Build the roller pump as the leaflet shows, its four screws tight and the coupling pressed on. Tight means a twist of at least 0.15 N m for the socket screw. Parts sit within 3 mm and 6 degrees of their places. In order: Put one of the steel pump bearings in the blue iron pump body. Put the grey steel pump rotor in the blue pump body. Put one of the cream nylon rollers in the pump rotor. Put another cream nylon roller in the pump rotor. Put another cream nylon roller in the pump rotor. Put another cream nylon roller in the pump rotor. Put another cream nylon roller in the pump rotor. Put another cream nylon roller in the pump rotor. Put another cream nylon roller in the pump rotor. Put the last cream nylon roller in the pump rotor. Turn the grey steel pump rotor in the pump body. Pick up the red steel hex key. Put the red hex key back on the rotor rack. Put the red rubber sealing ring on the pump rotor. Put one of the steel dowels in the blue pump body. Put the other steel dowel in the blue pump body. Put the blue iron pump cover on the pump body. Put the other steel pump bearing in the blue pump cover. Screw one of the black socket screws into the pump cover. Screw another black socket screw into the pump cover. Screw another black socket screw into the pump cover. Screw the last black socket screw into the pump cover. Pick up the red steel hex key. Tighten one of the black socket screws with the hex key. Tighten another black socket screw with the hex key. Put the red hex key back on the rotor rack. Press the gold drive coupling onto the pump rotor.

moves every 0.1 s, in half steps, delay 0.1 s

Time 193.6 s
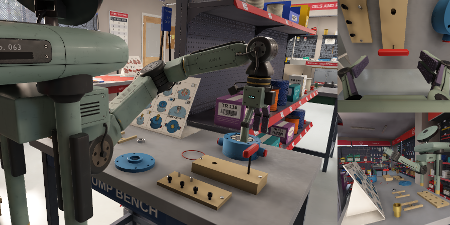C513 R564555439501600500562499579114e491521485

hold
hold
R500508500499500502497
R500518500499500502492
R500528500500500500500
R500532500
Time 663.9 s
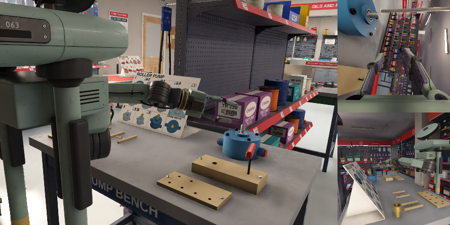C513 R552546473595529509528404505046e408532496

R485498516496488534500e506414471
R483498516496488534497e517446484
R480500517494488536500e523468498
R474502519492486535500e526486505
R466504525491484533500e522502511
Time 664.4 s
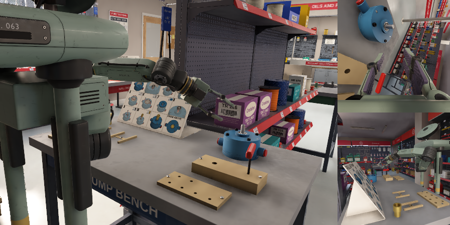C513 R547545477580558516556418513047e412519492

R458504529489484532500e520518518
R451504534487482532500e516520517
R446506534485482531500
R444508536485480531503e504498501
R444506536487480530500e509504505
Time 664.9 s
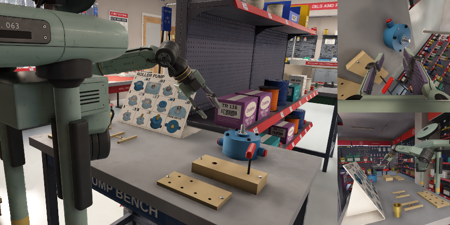C513 R535546485558579518573439531047e414521495

R445506538487480530500e514510510
R445506538485480531500
R443506538485480531500
R443506540487480532500
R442506542487480530500e500476487
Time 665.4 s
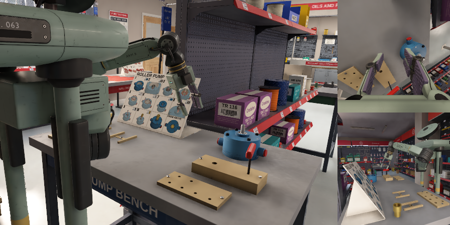C513 R520548495531594515579466551050e416520495

R434508549486478527505
R428508554488476521504e481492486
R424508559489474516500
R424508561493472510500e463502483
R423508565493472508500
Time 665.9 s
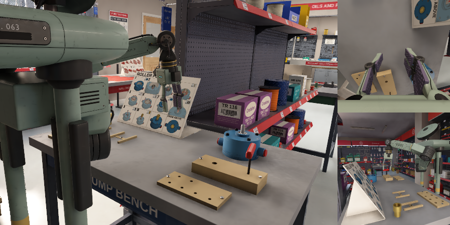C513 R501549509510599507571488570054e410519491

R421506564494474507503e461506483
R423508565494474505500
R422508567496472505504e471506485
R424508568496474507500
R426508568494474507500e484502491
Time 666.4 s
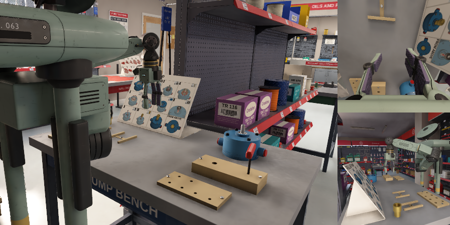C513 R480551527504600503551496586059e401522488

R429510567494474505500
R428510569497474503504e489504495
R432512570499476502500
R433514574501476502500
R433514579502476501500e503508505
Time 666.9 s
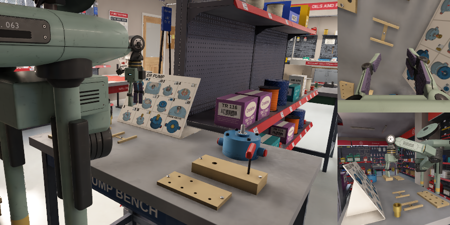C513 R461554545501600499530501595063e399524487

R433514579502476501503
R436512577502476501500
R436514577501476502500e520504516
R435516579501476502500
R436516577504478501503
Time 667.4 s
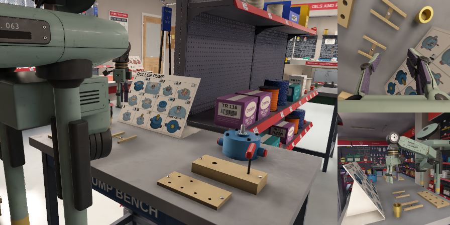C513 R443558566500600499508501600066e404526491

R441518573504478501500
R448520566502480501500
R457528556502480501500
R468536545503482503500
R478544533503486503500
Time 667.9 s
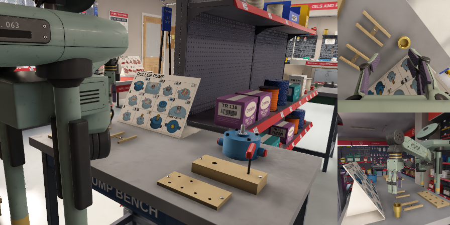C513 R429564583501600499488501599069e414530498

R488542521502490501504e508514507
R492536514502492501500
R493526510502494501500
R496518507500496500500
R496512505500498500497
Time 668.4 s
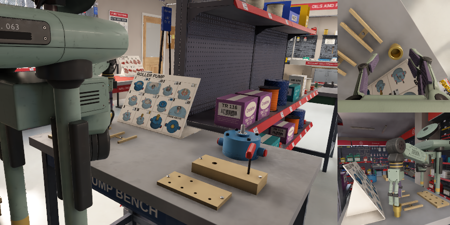C513 R425573587500600500480500598073e416534500

hold
hold
hold
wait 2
R500502500
R500504500500500500496
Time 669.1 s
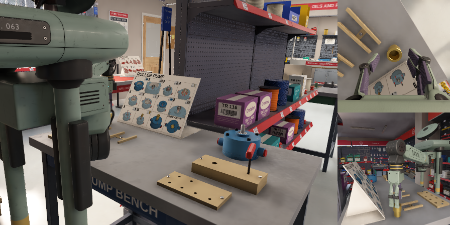C513 R425574588500600500480500598070e416534500

R500508500
R499510502500500500492
R499514502
R500516500500500500496
R498518499
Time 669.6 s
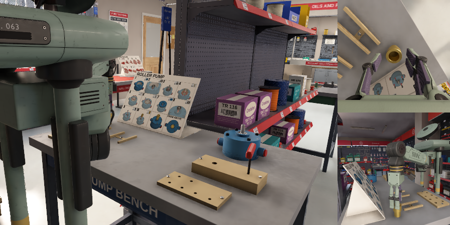C513 R425577588500600500480500598059e415536500

R499518502500500500497
R500516500
R500512500
R500508500
R500506500
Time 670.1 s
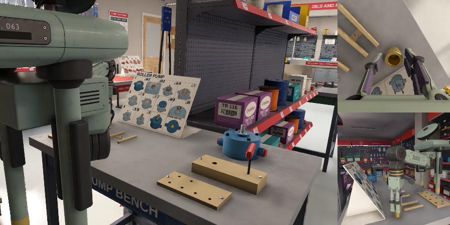C513 R425581588500600500480500598053e413538500

hold
R500500500500500500503
R500500500500500500460
R500500500500500500460
R500500500500500500460
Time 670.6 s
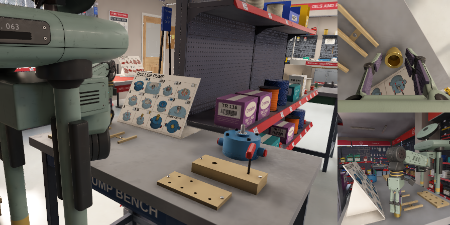C513 R425581588500600500480500598051e413538500

R500500500500500500460
R500500500500500500490
R500500500500500500490
R500500500500500500490
hold
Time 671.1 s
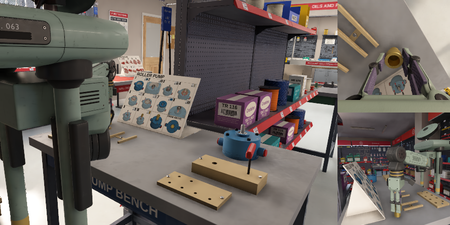C513 R425581588500600500480500598041e413538500

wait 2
R500498500
R500494500
R500486500
R502478499
R504472495
R505468491
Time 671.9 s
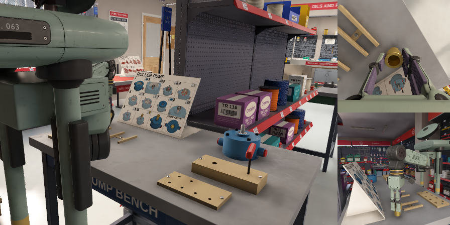C513 R425578588500600500480500598041e414536500

R512470481
R520472468500502500500e466482480
R522474461
R525472455498502499500
R533470449498504499500
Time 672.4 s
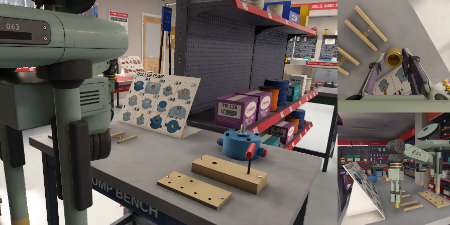C513 R429571580500600500481500598041e406532495

R539468445e466480473
R546468441501504498500
R551470440499506498500
R557476440498506499500e486484483
R561478441498506499500
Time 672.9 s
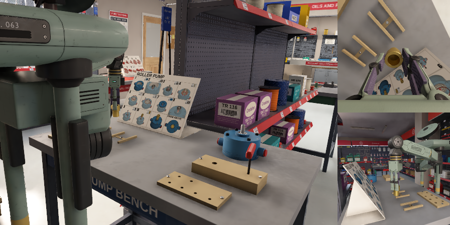C513 R441563565500600501485499599041e398528489

R568480445498506499500e500484494
R571482450498506499500
R573484450498506499500
R571486448499506498500e512486501
R569488447499506498500
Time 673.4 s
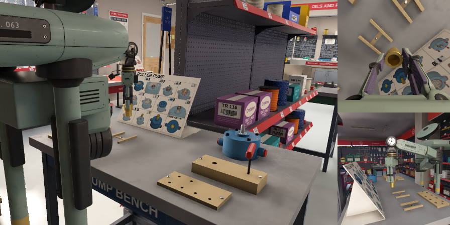C513 R459559551500600500490500600041e400524488

R569486447500506500500
R571486448500506500500e523486507
R569486449498506499500
R569484449498508499500e527482508
R567482449500508500500
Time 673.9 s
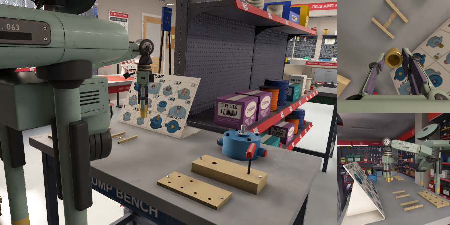C513 R478556537500600500496500600041e406520490

R567484449500506500500
R569486447499506498500e535484510
R566486451499506498500
R568484451500506500500
R573484457500506500500e553482511
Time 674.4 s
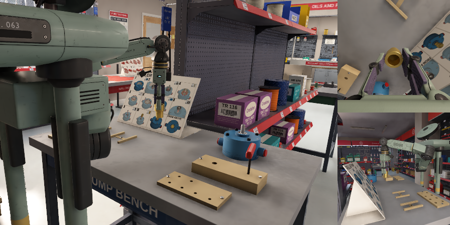C513 R496552523500600500502500600041e416516493

R578484460500506500500
R577486464500506500500e562484510
R580488467501506498500
R581490472501506498500
R582490476500506500500e577512520
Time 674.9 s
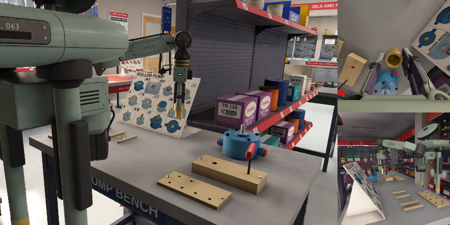C513 R517549513500600500508500600041e434512496

R584490476500506500500
R584490475501506498500
R583490474501506498500
R582490476501506498500e580494490
R583492478500506500500
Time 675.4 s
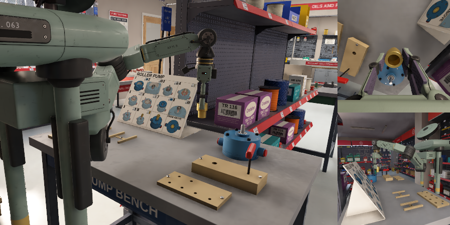C513 R539546507500600499513501599041e456513497

R583490478501506498500
R579490477501506498500e576496481
R573492479
R566496482502504499500
R560502486
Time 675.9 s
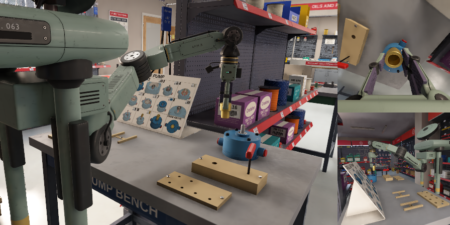C513 R560544501500600499518501598041e477513492

R552506494501502498500
R544508498
R537510500
R532510499e529502486
R521514500
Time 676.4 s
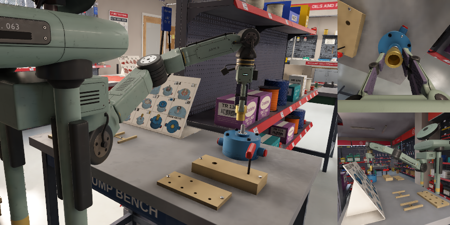C513 R573546500500600499519501598041e488516488

R510516501
R504512501
R502506501
R500502500
hold
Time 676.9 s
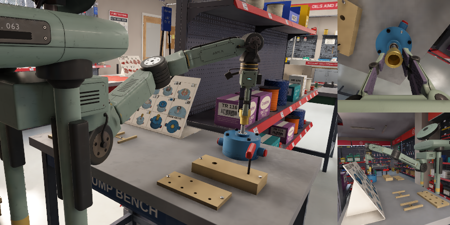C513 R575550500501600500519500598041e489517488

hold
hold
hold
R500498500499500502500
R498500499501500502500
R498500499501500502500
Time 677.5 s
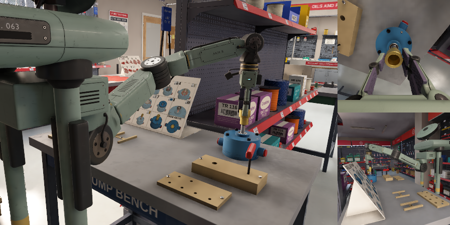C513 R575550500500600500519500598041e490517488

R498498501501500502500
R499498502501500502500
R500498500501500502500
R499498498501500504500
hold
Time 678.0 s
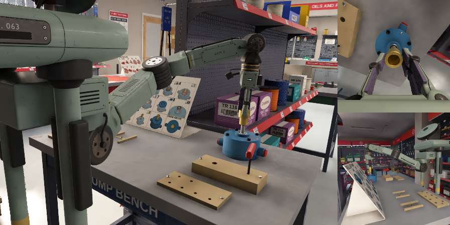C513 R574550500497600501519500598041e491517487

R500498500
hold
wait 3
R500500500
R500502500
R500502500
